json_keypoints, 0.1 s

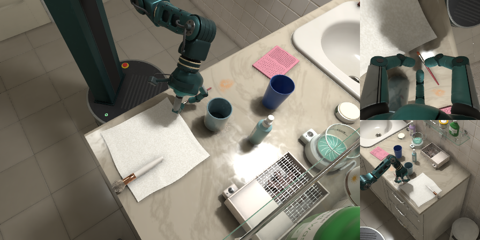R 402 -398 20, 0 0 -100, 25 97 0, 23, tips 0 -20 137, 17 10 136, -17 10 136. Camera 448 -810 670, -7 47 -88, 98 18 2
{"arm": {"points": [401.5, -397.8, 139.6, 396.2, -418.6, 19.6, 407.2, -376.7, 19.6], "thumb": [0.0, -20.1, 136.6], "index": [17.2, 10.0, 136.3], "middle": [-17.2, 9.9, 136.3]}}

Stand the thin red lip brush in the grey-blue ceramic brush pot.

{"arm": {"points": [401.1, -396.7, 119.5, 396.0, -418.0, -0.5, 407.1, -375.7, -0.5], "thumb": [0.0, -20.6, 136.6], "index": [17.3, 9.8, 136.6], "middle": [-17.3, 9.8, 136.6]}}
